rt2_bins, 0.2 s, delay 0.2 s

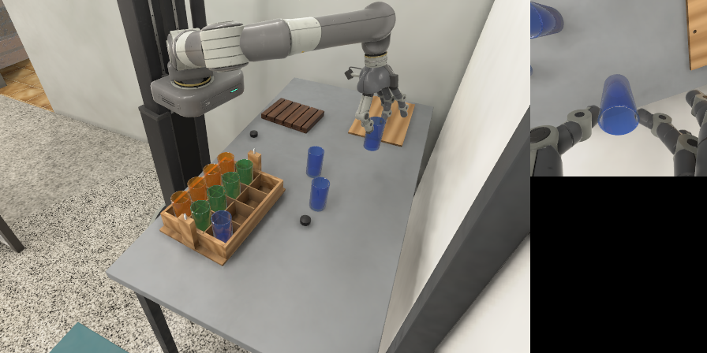R 656 207 196, 23 4 -97, 17 98 7, 43, tips 0 -34 175, 30 95 176, 0 32 177, -30 94 176. Base. Camera 968 -676 741, -49 57 -66, 76 65 0

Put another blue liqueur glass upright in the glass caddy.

0 116 92 130 128 128 119 208 128 128 128 128 128 128 128 128 128 128 128 128 128 128 128
